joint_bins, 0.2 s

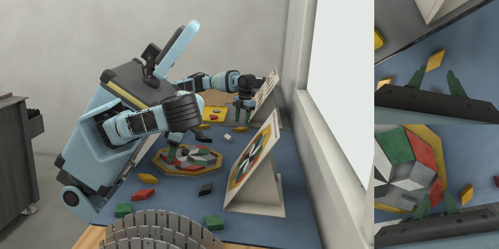R joints 148 32 -101 142 -60 71 102, 242 -107 913, -25 0 -97, 0 -100 0, 33. L joints 121 68 -79 100 94 -102 -97, 488 407 911, -7 -2 -100, 77 -64 -4, 53. Torso joints 331. Base. Camera 534 -1294 1464, -18 93 -32, 98 19 1

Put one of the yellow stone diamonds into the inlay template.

128 128 128 128 128 128 128 0 124 138 129 135 120 138 113 122 128 128 128 128
